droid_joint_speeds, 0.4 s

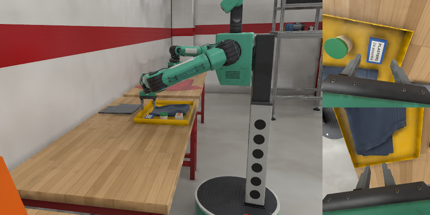R joints 76 57 -76 116 -96 95 -40, 517 -276 250, 0 0 -100, 99 14 0, 28. L joints 68 24 -85 86 70 -85 -20, 609 74 88, 0 0 -100, 99 13 0, 72. Torso joints 720. Base. Camera -88 1759 604, 32 -91 -27, -94 -33 -2

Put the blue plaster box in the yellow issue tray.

[0.00, 0.00, 0.00, 0.00, 0.00, 0.00, 0.00, 0.74, 0.00, 0.01, 0.00, 0.01, 0.00, -0.01, 0.00, 0.35, 0.000, 0.000, 0.000, 0.000]
